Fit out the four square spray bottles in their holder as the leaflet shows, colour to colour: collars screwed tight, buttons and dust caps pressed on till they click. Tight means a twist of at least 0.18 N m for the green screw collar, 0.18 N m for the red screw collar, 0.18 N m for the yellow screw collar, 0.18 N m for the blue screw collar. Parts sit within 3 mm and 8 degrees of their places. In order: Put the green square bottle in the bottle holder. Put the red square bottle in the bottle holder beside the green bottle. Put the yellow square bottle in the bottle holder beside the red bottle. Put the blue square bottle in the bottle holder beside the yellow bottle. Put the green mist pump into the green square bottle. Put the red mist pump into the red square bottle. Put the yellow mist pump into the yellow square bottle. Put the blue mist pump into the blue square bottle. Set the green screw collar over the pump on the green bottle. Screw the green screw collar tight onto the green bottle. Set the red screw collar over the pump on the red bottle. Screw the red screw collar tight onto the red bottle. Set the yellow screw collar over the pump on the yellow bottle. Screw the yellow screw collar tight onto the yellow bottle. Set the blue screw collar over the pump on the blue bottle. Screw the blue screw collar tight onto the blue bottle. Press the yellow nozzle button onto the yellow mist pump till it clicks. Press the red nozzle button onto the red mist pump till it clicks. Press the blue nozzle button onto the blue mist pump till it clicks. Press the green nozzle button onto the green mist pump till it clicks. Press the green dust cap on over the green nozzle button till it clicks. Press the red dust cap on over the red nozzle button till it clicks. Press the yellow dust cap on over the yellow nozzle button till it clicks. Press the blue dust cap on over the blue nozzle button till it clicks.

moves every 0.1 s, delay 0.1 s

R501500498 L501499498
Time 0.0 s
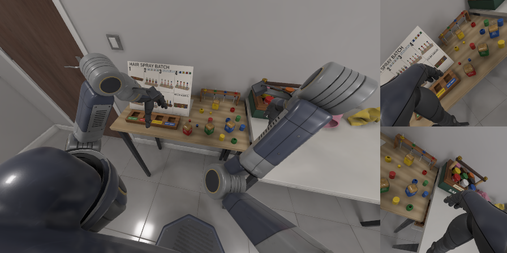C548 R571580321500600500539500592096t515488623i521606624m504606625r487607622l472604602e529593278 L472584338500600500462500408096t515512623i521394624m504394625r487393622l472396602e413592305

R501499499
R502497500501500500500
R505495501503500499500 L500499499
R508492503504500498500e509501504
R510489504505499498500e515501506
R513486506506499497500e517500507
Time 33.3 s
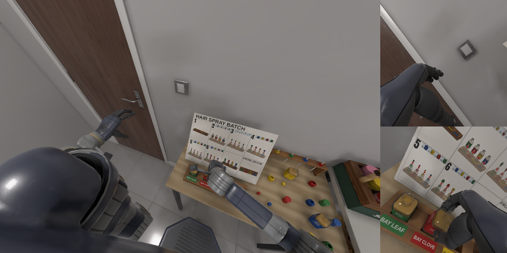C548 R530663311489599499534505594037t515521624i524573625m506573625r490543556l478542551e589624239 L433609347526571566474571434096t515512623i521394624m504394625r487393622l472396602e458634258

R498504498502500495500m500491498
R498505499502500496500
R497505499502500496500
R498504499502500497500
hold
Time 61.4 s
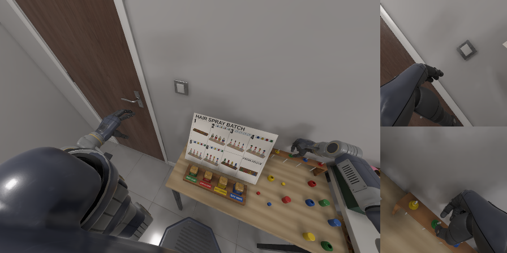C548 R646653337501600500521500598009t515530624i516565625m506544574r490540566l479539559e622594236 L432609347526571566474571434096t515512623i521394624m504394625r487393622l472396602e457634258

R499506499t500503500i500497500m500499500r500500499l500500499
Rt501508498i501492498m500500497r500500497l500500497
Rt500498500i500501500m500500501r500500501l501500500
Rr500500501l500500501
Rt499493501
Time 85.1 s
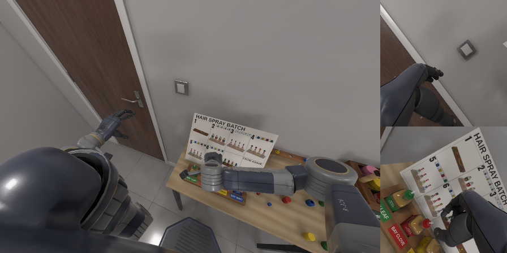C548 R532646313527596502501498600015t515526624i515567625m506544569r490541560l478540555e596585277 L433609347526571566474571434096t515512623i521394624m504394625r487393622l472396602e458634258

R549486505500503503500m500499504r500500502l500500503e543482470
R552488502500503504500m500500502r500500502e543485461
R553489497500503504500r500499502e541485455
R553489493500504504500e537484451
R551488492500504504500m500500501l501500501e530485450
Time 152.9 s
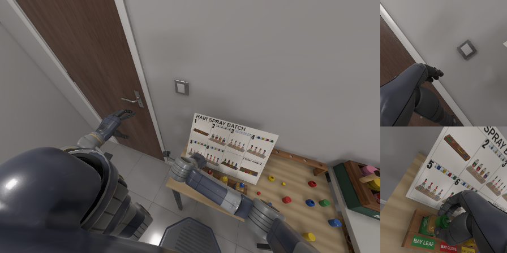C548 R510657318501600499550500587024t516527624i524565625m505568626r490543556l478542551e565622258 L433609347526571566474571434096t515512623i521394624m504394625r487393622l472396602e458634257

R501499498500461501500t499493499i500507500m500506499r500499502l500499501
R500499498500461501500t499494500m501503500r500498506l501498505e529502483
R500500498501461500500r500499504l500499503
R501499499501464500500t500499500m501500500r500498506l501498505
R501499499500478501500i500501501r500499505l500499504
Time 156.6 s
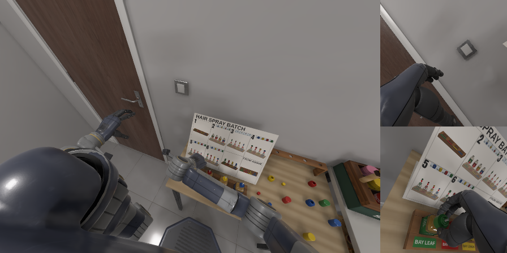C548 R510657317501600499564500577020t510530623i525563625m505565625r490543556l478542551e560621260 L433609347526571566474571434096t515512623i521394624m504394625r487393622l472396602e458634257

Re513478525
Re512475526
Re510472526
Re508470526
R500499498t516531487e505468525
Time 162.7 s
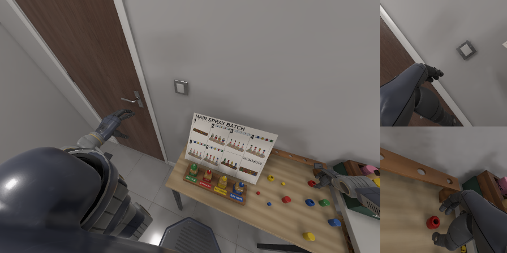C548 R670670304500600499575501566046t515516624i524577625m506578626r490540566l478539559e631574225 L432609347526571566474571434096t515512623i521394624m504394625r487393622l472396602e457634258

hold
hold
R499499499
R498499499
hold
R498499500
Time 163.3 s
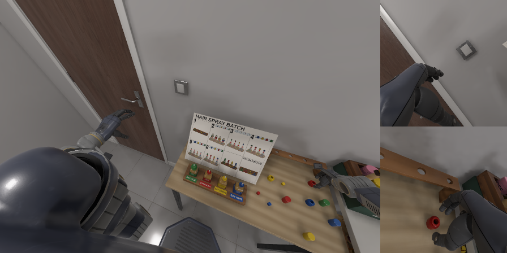C548 R670670304500600499575501566046t515516624i524577625m506578626r490540566l478539559e631574225 L432609347526571566474571434096t515512623i521394624m504394625r487393622l472396602e457634258

hold
hold
hold
R499505499t500503500i500499500m500498499
R499511499t501512499i499494500m500494499r500500498l501500499
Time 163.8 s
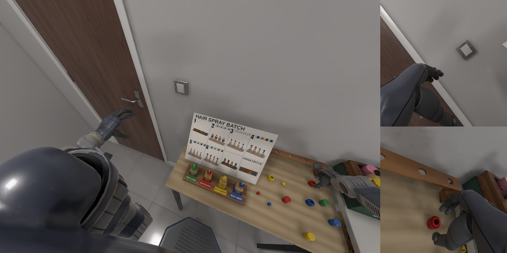C548 R670670304500600499575501566046t515516624i524577625m506578626r490540566l478539559e631574225 L432609347526571566474571434096t515512623i521394624m504394625r487393622l472396602e457634258

R499514500501500499500t500504500i500498500m500498500r499500500l501500501
R499513501t500512498i499493499m500493499r500500498l500500499
R499509500t499496501i500501500m500501500r500500501l500500501
R499505500
R500502499
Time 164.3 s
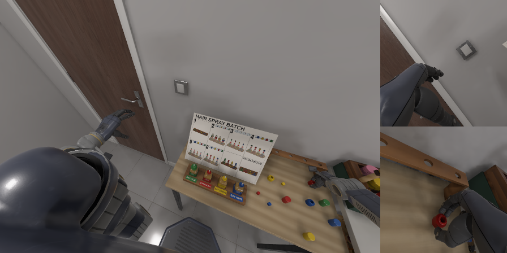C548 R670677305501600500575500566033t515524624i523572625m506573625r490540565l479539559e629580226 L432609347526571566474571434096t515512623i521394624m504394625r487393622l472396602e457634258

Rt500497500
hold
hold
R498500500t500505500i500496500m500497500
R498500501t500512500i500488500m500489500
R498500501m500489500
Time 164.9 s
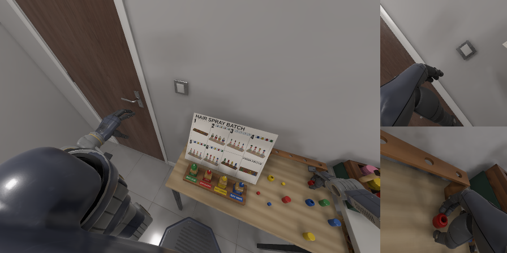C548 R669678305501600500575500566035t515522624i523571625m506573625r490540566l479539559e629580227 L432609347526571566474571434096t515512623i521394624m504394625r487393622l472396602e457634258

Rt500503500i500499500m500499500
R499500500t501507498i500499499m500500499r500500498l500500499
Rt502513496i499496498m500497498r500500497l501500497
Rt502513496i499494498m500495498r500500497
Rt501512497i499492498m500493498r500500497l501501497
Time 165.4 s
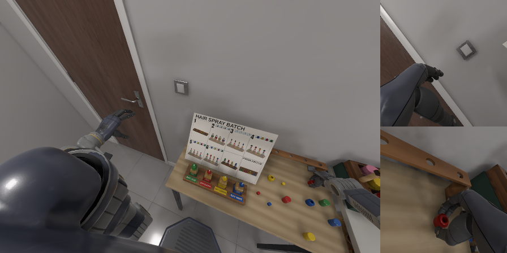C548 R669678305501600500575500566023t515529624i524567625m506568625r490540564l479539557e629581227 L432609347526571566474571434096t515512623i521394624m504394625r487393622l472396602e457634258

R499498499r500500497
R496491499r500500497l500500498
R492483498500499500500r500500497l500500498e504486493
R482477496500496500500e506481487
R471475494500493500500r500501497l500501498e506479482
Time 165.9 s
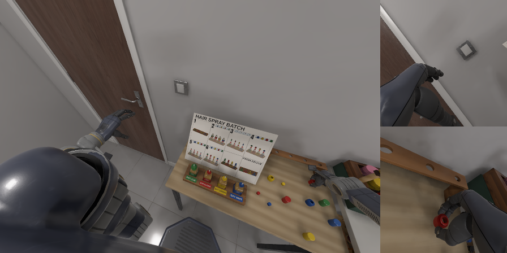C548 R667673305501600500574500567023t515529624i524566625m506567625r490540559l479540554e630578225 L432609347526571566474571434096t515512623i521394624m504394625r487393622l472396602e457634257

R461476494500489500500e504482478
R455478494500485501500e503483481
R453482494500482501500r499501499l500501499e502484484
R455486494500481500500e501484489
R456487495500481500500 Le500500500
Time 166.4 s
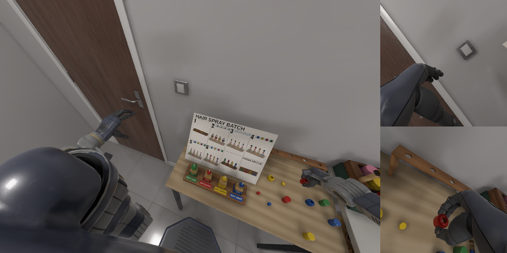C548 R645662302501600500554499584023t515529624i524566625m506567625r490541557l478541552e632569215 L432609347526571566474571434096t515512623i521394624m504394625r487393622l472396602e457635258

R456487496499481501500t502513496r500502499l500500499
R455487496499481501500
R455487497500482501500
R455488496500482501500
R455487496500481500500
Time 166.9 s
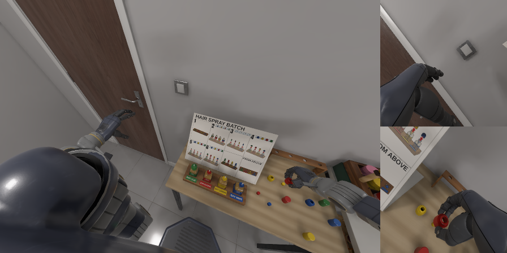C548 R621655300500600500521500598022t515529624i524566625m506567625r490543556l478542551e633560212 L432609347526571566474571434096t515512623i521394624m504394625r487393622l472396602e457634258

R454488498500481500500e500480515
R453489499500481501500
R453489500500481501500
R453489501499481500500
R455490501499482500500
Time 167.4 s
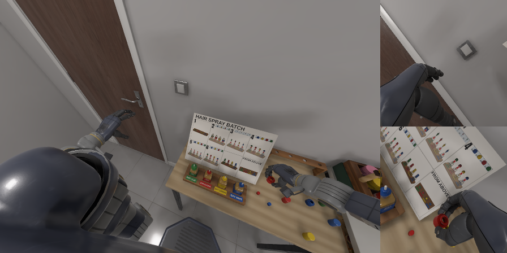C548 R596649299500600500485500599022t515529624i524566625m506567625r490543556l478542551e632551219 L432609347526571566474571434096t515512623i521394624m504394625r487393622l472396602e457634258

R456490502500482501500
R455491504500481501500
R454492505500481500500
R454492504500482500500e487490536
R454492504500482500500
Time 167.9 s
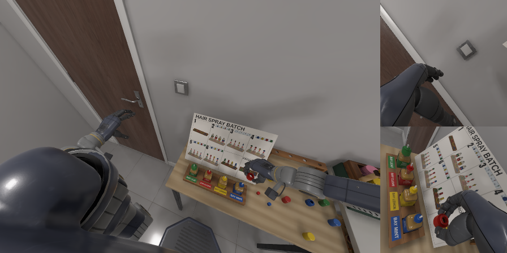C548 R571644302500600499451501587022t515529624i524566625m506567625r490543556l478542551e628542238 L432609347526571566474571434096t515512623i521394624m504394625r487393622l472396602e457634258

R455495506500481500500
R455498508500481501500
R453499509500482501500
R452499510500484500500
R453503510500487500500
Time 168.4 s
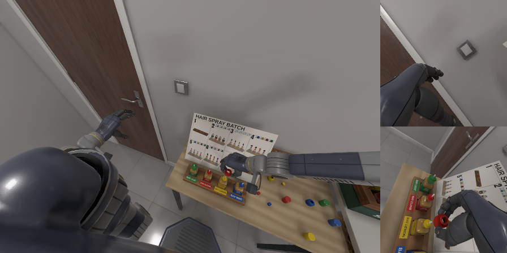C548 R546642306500600499424501565022t515529624i524566625m506567625r490543556l478542551e611532263 L432609347526571566474571434096t515512623i521394624m504394625r487393622l472396602e457634257

R458507510500490500500
R470509508501494501500
R482510505
R494512502
R500513500500499500500
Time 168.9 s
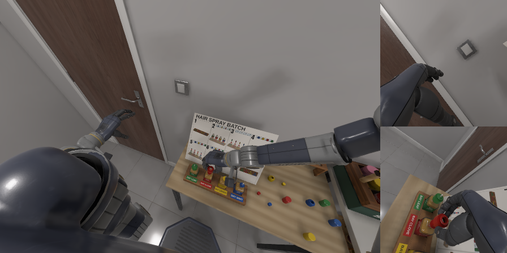C548 R529647311500600499417500555022t515529624i524566625m506567625r490543556l478542551e595534278 L433609347526571566474571434096t515512623i521394624m504394625r487393622l472396602e458634257

R500508500501496500500e492503506
R499502499501493500500e488494505
R499499499500492500500e492495503
R500500498499492500500e498500501
R501500497500492500500
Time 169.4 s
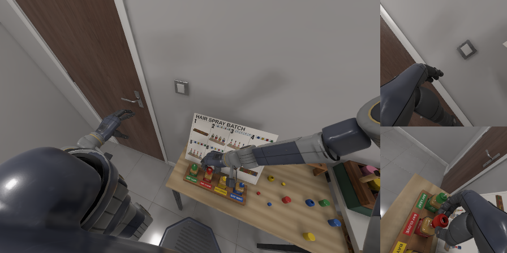C548 R529650311500600500411500546022t515529624i524566625m506567625r490543556l478542551e592536280 L433609347526571566474571434096t515512623i521394624m504394625r487393622l472396602e458634257

R502500498500492500500
R501499499500491500500e497500502
R500499499500491500500
R500500499500492500500
R501500499500490500500e499503501
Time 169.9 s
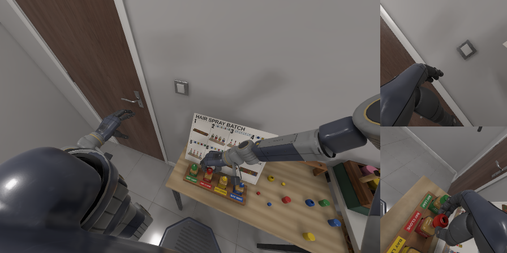C548 R529650311500600499405500531022t515529624i524566625m506567625r490543556l478542551e591536281 L433609347526571566474571434096t515512623i521394624m504394625r487393622l472396602e458634257

R500499499500478501500
R500499499500465501500e498515506
R500500498500458500500e502525507
R502501498500459500500e502531507
R503500498500474500500
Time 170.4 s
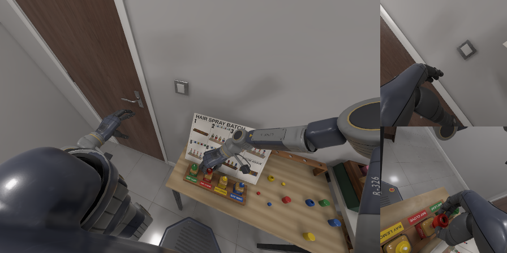C548 R529650311500600500403499475022t515529624i524566625m506567625r490543556l478542551e590542283 L433609347526571566474571434096t515512623i521394624m504394625r487393622l472396602e458634257

R502500498500491500500
R500499498500498500500
hold
hold
hold
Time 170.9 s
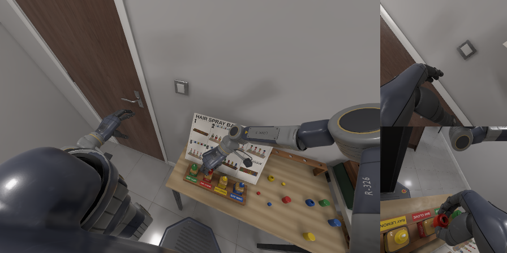C548 R529650311500600499408499460022t515529624i524566625m506567625r490543556l478542551e590547284 L432609347526571566474571434096t515512623i521394624m504394625r487393622l472396602e458634257

hold
hold
R501500499
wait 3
R500502499e503504499
R500504499e504507499
R501505499e504508499
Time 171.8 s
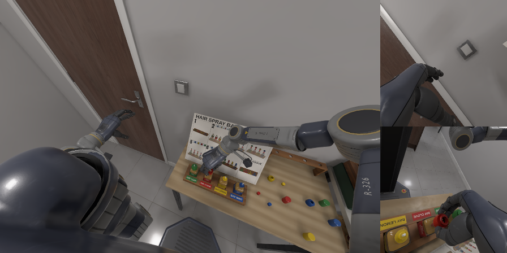C548 R529651311500600499408499460022t515529624i524566625m506567625r490543556l478542551e590548284 L433609347526571566474571434096t515512623i521394624m504394625r487393622l472396602e458634257

R500505499e504509499
R500505499e504510499
R500505499t503512497i498492498e503508499
R500504498e503507499
R500502499
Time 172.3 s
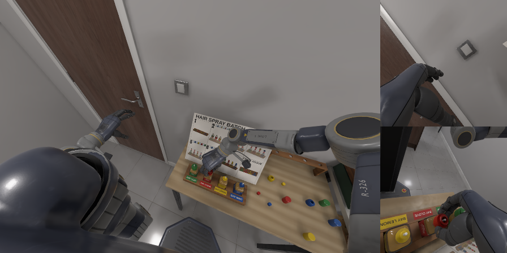C548 R529654311500600499408499460022t516529624i524566625m506567625r490543556l478542551e592552284 L433609347526571566474571434096t515512623i521394624m504394625r487393622l472396602e458634257

hold
hold
R501501498501523500500t501515496i499491498m500494498e519499489
R501500499501546500500t502519494i499489497m500492497
R501500499500554500500
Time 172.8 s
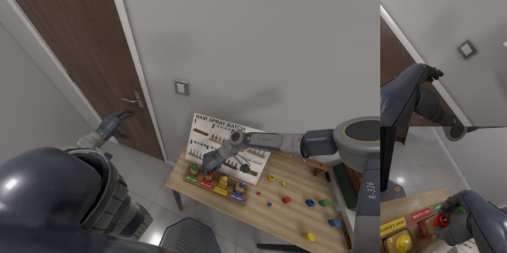C548 R529654311500600500401500483022t515529624i524566625m506566624r490543556l478542551e596553282 L433609347526571566474571434096t515512623i521394624m504394625r487393622l472396602e458634257

R500500499500556500500
R499500499500556500500m500492497
R499500500500555500500
R499499501501555500500e473492513
R500499500501555500500e489517510
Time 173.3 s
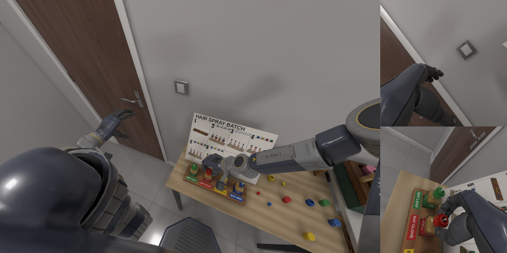C548 R528654311499600500436499577022t515529624i524565625m506566624r490543556l478542551e592540282 L433609347526571566474571434096t515512623i521394624m504394625r487393622l472396602e458634258

R501500498500554499500e500541508
R501500498500554499500e499553508
R501500498500554499500
R499500498500555499500
R498500499500555499500e469538509
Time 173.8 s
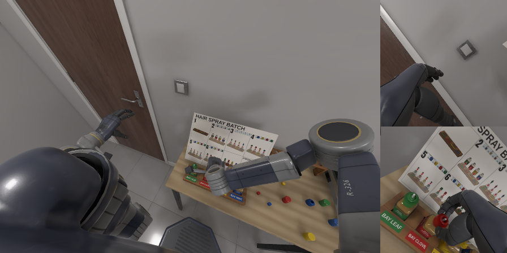C548 R529654311499600500533500594022t514529624i524566625m506566624r490543556l478542551e587559287 L432609347526571566474571434096t515512623i521394624m504394625r487393622l472396602e457634258

R498500499500551499500
R498500499500532500500e481518503
R500499499500511500500
hold
hold
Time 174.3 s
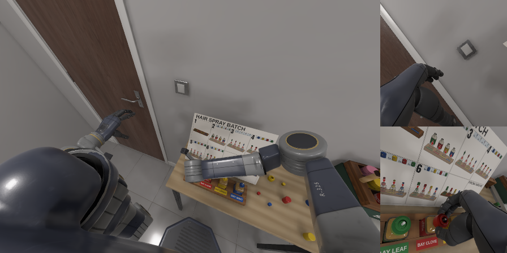C548 R529655310500600500581500559022t514529624i524566625m506566624r490543556l478542551e577572289 L433609347526571566474571434096t515512623i521394624m504394625r487393622l472396602e458634257

R500499499
R499499499500501500500t504514496i498492498m500494498
R500499499500504500500t501505499i499497499m500498499
Rt500499500i500501500m500501500
R500500499500488500500t500498500i500502500m500502500
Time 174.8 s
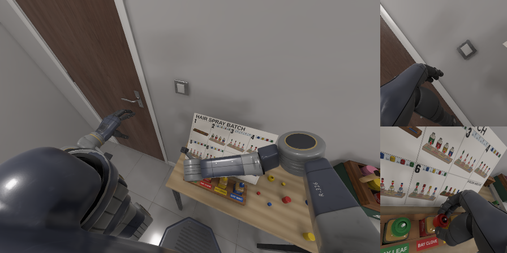C548 R528655310500600500582500557023t514528624i524566625m506567624r490543556l478542551e576573289 L433609347526571566474571434096t515512623i521394624m504394625r487393622l472396602e458634257

R500500499500468500500t500497500i500503500m500503500e516484498
R501500499500455500500t500496500i500504500m500504500e525473496
R501500498500450501500t500494500i500505500m500505500r500498504l501499504e530470492
R501499497500448501500t501495500m500503500r500499503l500499503
R501499497500447500500m500501501r500498506l501498506e541478481
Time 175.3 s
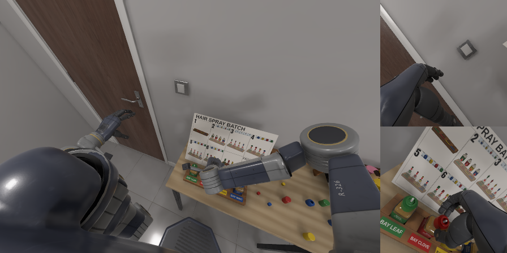C548 R528655311500600500526500597035t514522624i524572625m506572625r490542558l478541553e585563287 L433609347526571566474571434096t515512623i521394624m504394625r487393622l472396602e458634257

R501500498500447500500m500500501r500499504l500499503e542487476
R500500499500447501500r500500504l500500503
R500499500500446501500r500500502l500500502
R501498500500446501500r500500502l501499502
R500498500500447501500r500500502l501500501
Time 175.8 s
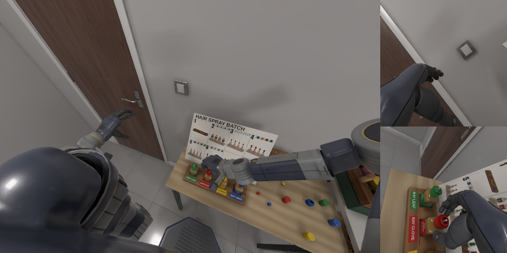C548 R528655311501600500432500573038t515520624i524573625m506573626r490541564l478539558e600550279 L432609347526571566474571434096t515512623i521394624m504394625r487393622l472396602e457634258

R499499500500447501500r500500502l501500501e477484510
R499499500500447501500r500499501l500500501e486505509
R502500499499447500500r500499501e496522507
R502499499499447500500e497535508
R502500500500448500500e493542509
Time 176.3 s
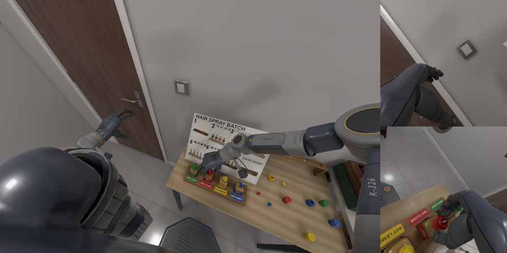C548 R528654311499600500402499480038t515520624i524573625m506573626r490540566l478539560e592546283 L433609347526571566474571434096t515512623i521394624m504394625r487393622l472396602e458634257

R501500500500448500500e483542511 Le499499500
R501500500500451499500
R499499500500470499500
R497499499500490500500
R499500498
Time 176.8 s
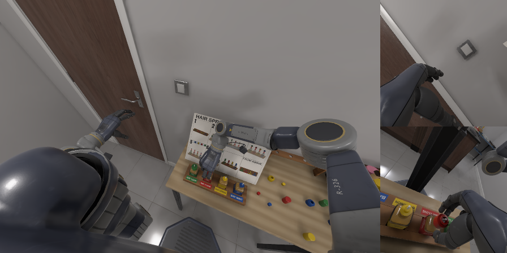C548 R529654311500600500443500418038t515520624i524573625m506573626r490540566l478539560e583561288 L433609346526571566474571434096t515512623i521394624m504394625r487393622l472396602e458634257

hold
Rt500503500i499496500m500495500
R500499500500502500500t500511500i499488500m500488500
R499499500500504500500t500511500
R500499499500505500500t500509501i500494500m500499500
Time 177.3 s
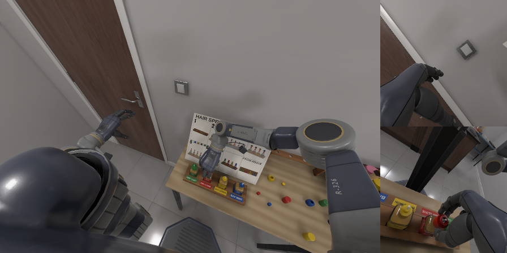C548 R529654311500600500442500419025t515526624i524566626m506566626r490540566l478539560e582561288 L433609347526571566474571434096t515512623i521394624m504394625r487393622l472396602e458634257

R501500499500505500500t500503499i500498499m500497498
R501500499500506500500t501511496i499494497m500493496r500500498l501500498
R500501499500511500500t502518493i498490496m499488495r500500497
R500500499500529500500t503520494i498490497r500500497l501500497
R501500499501546500500t503521494m499489496r500500497
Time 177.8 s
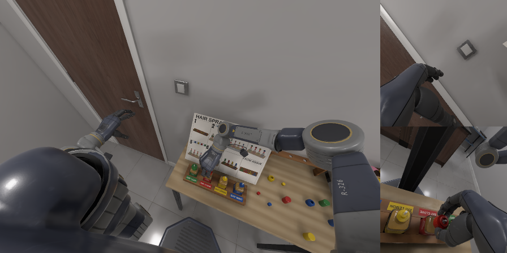C548 R529655311500600499428500431022t514527624i524564625m506565625r490540564l479539558e586561287 L433609347526571566474571434096t515512623i521394624m504394625r487393622l472396602e458634257

R501500498501553500500t503520494r500500497l501500497
R501500498501555501500i499490497r500500497
R500500499500555501500t502520494r500500497l500500498
R499500499500554500500r500501497l500500498
R499500499500547500500
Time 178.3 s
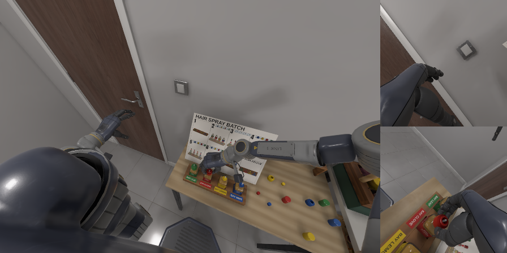C548 R528655311500600499403500524022t515528624i524564625m506564625r490540560l479539554e601551279 L432609347526571566474571434096t515512623i521394624m504394625r487393622l472396602e457634257

R499500499501540500500r500501498l500501498
R499500500501538500500e474486511
R499499501501544500500e480501510
R501500501501551500500t501520494i498490497r499501499l500501499e492519509
R501501499501553499500e506545506
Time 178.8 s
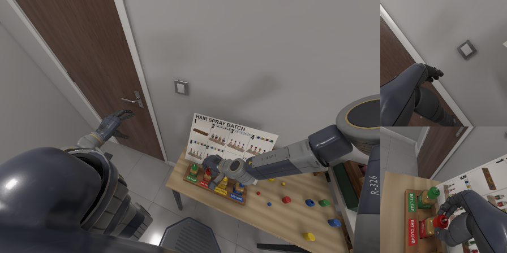C548 R528655311499600500453499588022t515527624i524564625m506564625r490541557l479540552e589541283 L433609347526571566474571434096t515512623i521394624m504394625r487393622l472396602e458634257

R501501498500552499500e507560504
R501500498500553499500r500502499l500501500e492558506
R500500499500554499500
R499500500500555500500e468537509
R499500499500553500500
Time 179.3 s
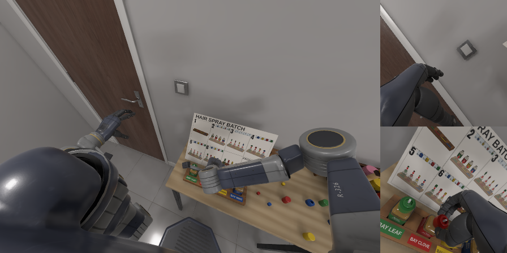C548 R529655311500600500550500586022t515528624i524564625m506564625r490543556l478542551e586567287 L433609347526571566474571434096t515512623i521394624m504394625r487393622l472396602e457634257

R499500498500534499500
R500500499500512499500
hold
hold
hold
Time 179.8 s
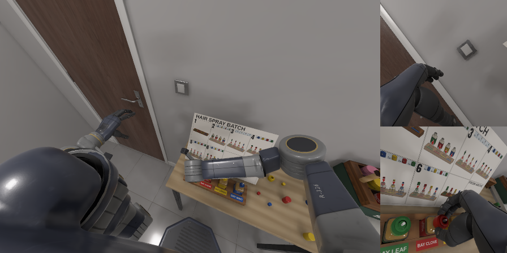C548 R529655311501600500580499559022t515527624i524564625m506564625r490543556l478542551e578575288 L433609347526571566474571434096t515512623i521394624m504394625r487393622l472396602e458634257

R500499499500504500500t501510498i499495499m500495499
Rt500499500i500499500m500499500
R500500499500488501500t500499500i500501500m500501500e506492500
R501500500501468501500t500498500i500503500m500503500
R501499499501455500500t500497500i500504500m500504500e527475495
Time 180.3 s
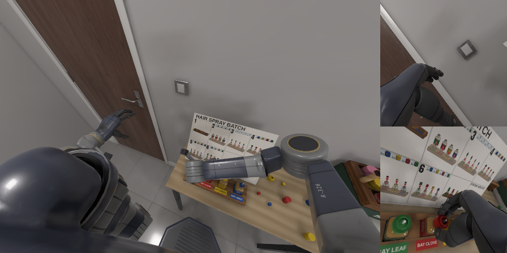C548 R529655311500600500573500568025t515525624i524566625m505565626r490543556l478542551e579574288 L433609347526571566474571434096t515512623i521394624m504394625r487393622l472396602e458634257

R501499499500450500500t500494500i500506500m500507500r500499502l500499501e530470492
R501499499500448500500i500505500r500500504l500500503e532466489
R500499498500447500500t500498500i500504500m501504500r500499504l501498505e537473484
R500499498500446500500r500497504l501499503
R500499499500446501500r500497504l501498504
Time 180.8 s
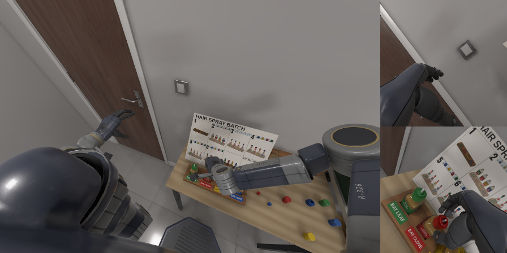C548 R528655311500600500486500599038t515520624i524573625m506573626r490542560l478540555e594560283 L433609347526571566474571434096t515512623i521394624m504394625r487393622l472396602e457634257

R501499499500447501500r500499505
R501498499500447501500
R500498500500447501500r500500502l500500502
R499498501500447501500r500500501e477485510
R499499500500446501500e487507509
